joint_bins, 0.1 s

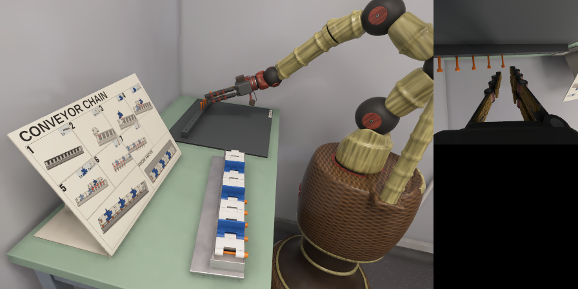R joints 24 -31 84 81 108 41 -129, 651 -90 101, 88 29 -38, -29 95 5, 22. Torso joints 103. Camera 310 915 485, 24 -83 -51, -95 -32 6

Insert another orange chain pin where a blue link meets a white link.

127 131 127 127 133 128 122 42 128
